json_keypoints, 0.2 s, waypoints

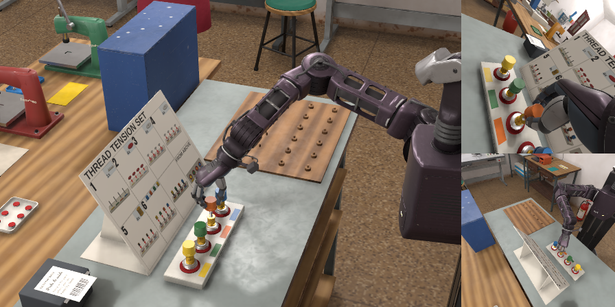R 578 -13 112, 0 0 -100, 90 45 0, 22, tips 14 21 105, 18 56 105, 3 57 105, -11 51 102, -23 53 92. Base. Camera 276 1222 1127, 16 -81 -57, -98 -19 -2
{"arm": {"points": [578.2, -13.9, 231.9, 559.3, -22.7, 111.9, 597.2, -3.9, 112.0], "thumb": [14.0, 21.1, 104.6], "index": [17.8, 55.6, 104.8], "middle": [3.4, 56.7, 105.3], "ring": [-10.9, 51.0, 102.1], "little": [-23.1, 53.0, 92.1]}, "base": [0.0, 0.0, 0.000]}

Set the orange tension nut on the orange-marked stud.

{"arm": {"points": [579.1, -13.8, 215.4, 566.5, -19.5, 95.3, 591.6, -7.0, 95.4], "thumb": [13.8, 32.3, 102.2], "index": [17.4, 50.3, 103.6], "middle": [3.6, 51.9, 103.6], "ring": [-10.9, 51.8, 102.1], "little": [-23.0, 52.9, 92.1]}, "base": [0.1, 0.1, 0.000]}
